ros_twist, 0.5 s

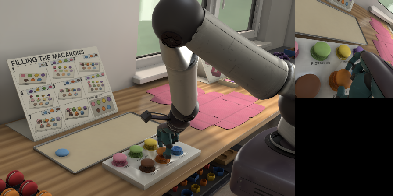R 455 -42 43, 0 0 -100, 78 -63 0, 25, tips 16 20 106, 16 74 108, 7 45 66, -10 41 58, -22 41 53. Camera -111 797 599, 57 -74 -34, -77 -63 7

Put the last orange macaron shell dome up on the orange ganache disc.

twist: {linear: {x: 0.001, y: 0.000, z: -0.019}, angular: {x: 0.00, y: 0.00, z: 0.00}}
gripper: {position: 0.020}
thumb: {thumb_x: 0.000, thumb_y: 0.000, thumb_z: 0.000}
index: {index_x: 0.000, index_y: 0.000, index_z: 0.000}
middle: {middle_x: 0.000, middle_y: -0.002, middle_z: 0.002}
ring: {ring_x: 0.000, ring_y: 0.000, ring_z: 0.002}
little: {little_x: 0.001, little_y: 0.000, little_z: 0.002}
